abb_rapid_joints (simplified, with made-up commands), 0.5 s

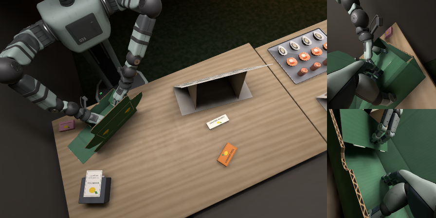R joints 122 19 -2 114 -25 14 -60, 472 -181 793, 2 3 -100, 76 64 4, 81, tips 13 -11 102, 18 89 104, 3 90 105, -10 91 102. L joints 115 14 41 110 4 2 -72, 434 -38 845, 3 -7 -100, -28 96 -7, 54, tips 13 -9 105, 17 -74 105, 3 -76 105, -11 -72 102. Torso joints 684. Base. Camera 928 -10 1732, -33 15 -93, 54 84 -6
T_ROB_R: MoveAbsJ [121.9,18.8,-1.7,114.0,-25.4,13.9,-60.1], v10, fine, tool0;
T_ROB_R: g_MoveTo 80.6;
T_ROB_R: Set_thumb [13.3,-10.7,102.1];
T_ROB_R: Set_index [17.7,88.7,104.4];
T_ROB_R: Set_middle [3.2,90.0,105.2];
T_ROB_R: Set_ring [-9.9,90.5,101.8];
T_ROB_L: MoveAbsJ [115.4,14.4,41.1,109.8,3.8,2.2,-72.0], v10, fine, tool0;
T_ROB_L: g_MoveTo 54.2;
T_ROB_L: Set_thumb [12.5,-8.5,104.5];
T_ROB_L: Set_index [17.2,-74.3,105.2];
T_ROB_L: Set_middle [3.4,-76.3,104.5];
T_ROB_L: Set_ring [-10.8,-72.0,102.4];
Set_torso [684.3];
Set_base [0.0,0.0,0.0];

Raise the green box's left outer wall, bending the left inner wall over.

T_ROB_R: MoveAbsJ [120.4,19.7,-1.6,113.4,-26.7,14.8,-61.5], v20, fine, tool0;
T_ROB_R: g_MoveTo 72.5;
T_ROB_R: Set_thumb [14.3,-5.3,103.0];
T_ROB_R: Set_index [17.6,88.0,104.4];
T_ROB_R: Set_middle [3.7,89.9,105.3];
T_ROB_R: Set_ring [-9.9,91.2,101.8];
T_ROB_L: MoveAbsJ [115.9,13.1,40.5,109.1,6.1,0.4,-70.6], v20, fine, tool0;
T_ROB_L: g_MoveTo 40.7;
T_ROB_L: Set_thumb [12.5,-8.1,105.0];
T_ROB_L: Set_index [17.2,-71.7,105.4];
T_ROB_L: Set_middle [3.2,-74.7,105.1];
T_ROB_L: Set_ring [-10.8,-70.9,102.5];
Set_torso [683.4];
Set_base [0.1,0.1,0.0];
